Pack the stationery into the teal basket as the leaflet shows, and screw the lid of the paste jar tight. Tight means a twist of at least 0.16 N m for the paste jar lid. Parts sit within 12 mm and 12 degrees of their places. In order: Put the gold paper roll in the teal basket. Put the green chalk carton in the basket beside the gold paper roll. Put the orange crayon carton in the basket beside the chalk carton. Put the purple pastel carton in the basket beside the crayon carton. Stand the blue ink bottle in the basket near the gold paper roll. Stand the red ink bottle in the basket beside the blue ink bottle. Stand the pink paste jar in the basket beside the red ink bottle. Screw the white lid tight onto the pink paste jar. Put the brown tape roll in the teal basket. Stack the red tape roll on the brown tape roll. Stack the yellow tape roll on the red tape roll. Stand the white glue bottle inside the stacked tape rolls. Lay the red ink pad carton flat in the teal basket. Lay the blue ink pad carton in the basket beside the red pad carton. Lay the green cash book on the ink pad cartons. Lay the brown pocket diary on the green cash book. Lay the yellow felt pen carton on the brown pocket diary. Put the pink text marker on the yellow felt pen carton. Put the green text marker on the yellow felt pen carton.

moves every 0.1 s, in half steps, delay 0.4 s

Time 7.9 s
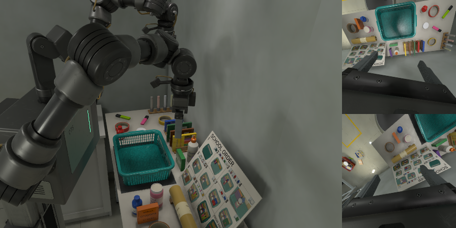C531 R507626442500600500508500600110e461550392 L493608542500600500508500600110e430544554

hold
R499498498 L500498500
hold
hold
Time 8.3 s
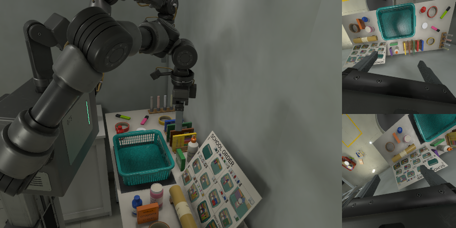C531 R507619441500600500508500600110e462542391 L493601542500600500508500600110e430537555

hold
B500500498
B500500492
B500500483
B500500473
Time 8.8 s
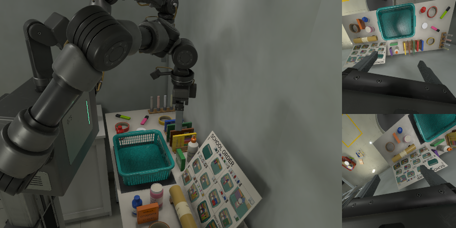C531 R507618441500600500508500600110e461541391 L493601542500600500508500600110e430536555

B500500463
L502498495 B500500455
R500500496 B500500447
L500500496 B500500441
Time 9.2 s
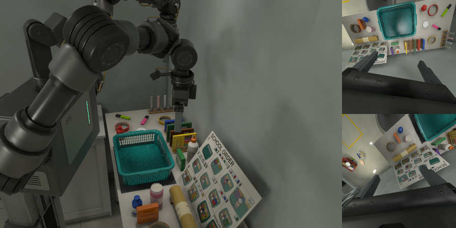C531 R507618439500600500510500599110e460541390 L495601541500600500510500600110e433536555

B500500434
L499500498 B500500428
R498498496 B500500424
B500500421
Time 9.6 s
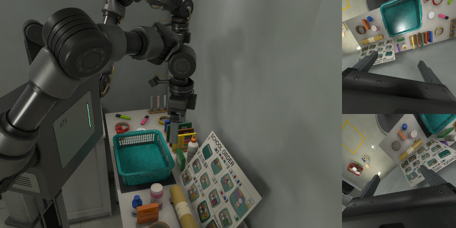C531 R505618422500600500525500597110e453541382 L509601524500600500524500597110e446536549

B500500417
L499498498 B500500414
B500500414
B500500416
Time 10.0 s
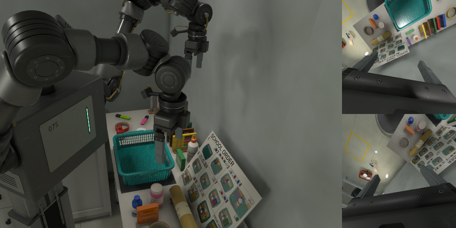C531 R498618399500600500544500590110e439541370 L523601498500600500544500590110e467536536

B500500417
B500500420
B500500423
B500500428
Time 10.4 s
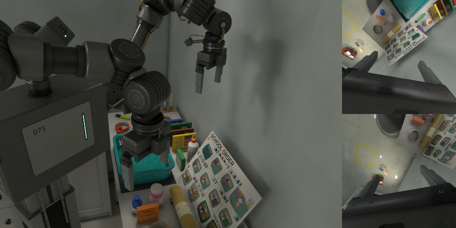C531 R484618374500600500565500576110e420541361 L532601464500600500565500576110e487536514

B500500433
B500500440
R501500502 B500500446
L500500504 B500500455
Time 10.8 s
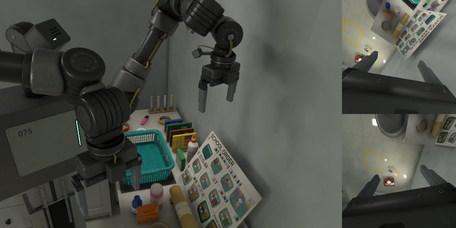C531 R466618355500600500581500559110e400541357 L533601431500600500581500559110e501536490

B500500463
B500500472
R502500504 B500500481
B500500491
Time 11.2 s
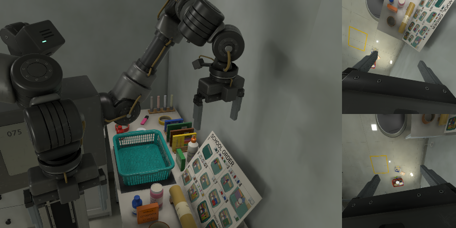C531 R451618345500600500589500546110e385541357 L530601410500600500589500546110e508536470

L502500504 B496500498
B487500501
R500498504 B475500501
B463500500
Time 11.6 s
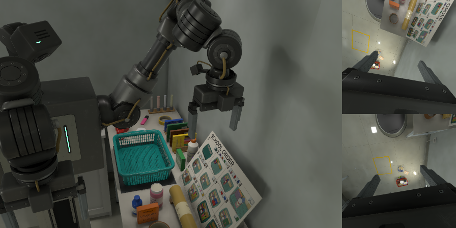C531 R442618340500600500593500538110e377541358 L526601398500600500593500538110e510536460

B452500501
B443500501
B438500501
B433500500
